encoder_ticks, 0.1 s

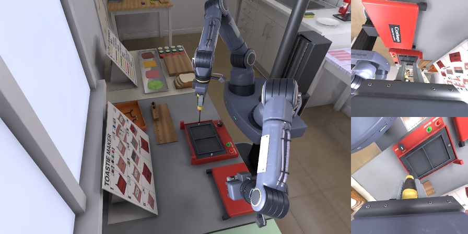R joints -26 39 25 94 -30 69 -90, 380 60 1018, -2 1 -100, 45 89 0, 29. L joints 28 39 -41 63 36 108 27, 387 484 1007, 0 -70 -71, 100 0 0, 18. Torso joints 524. Base. Camera 662 840 1691, -14 -71 -69, -98 20 -1
1757,2493,2333,3114,1706,2835,1027,29,2366,2497,1579,2767,2456,3273,2357,18,524,0,0,2048

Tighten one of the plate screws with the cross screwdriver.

1758,2496,2331,3117,1705,2830,1029,0,2366,2497,1579,2767,2456,3273,2357,18,524,0,0,2048
